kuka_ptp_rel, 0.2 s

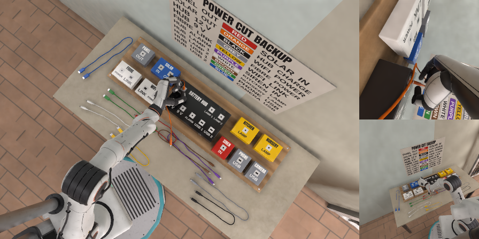R joints -31 36 115 19 -50 -63, 716 323 97, 89 -20 -41, 23 97 2, 11, tips 24 43 154, 25 90 156, 9 62 105, -14 57 94, -30 55 84. Torso joints 487. Base. Camera 529 49 1277, 7 13 -99, 86 -51 0

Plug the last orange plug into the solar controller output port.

PTP_REL {A1 -0.75, A2 -1.17, A3 1.41, A4 1.11, A5 -0.33, A6 -0.39}
GRIP(11.6)
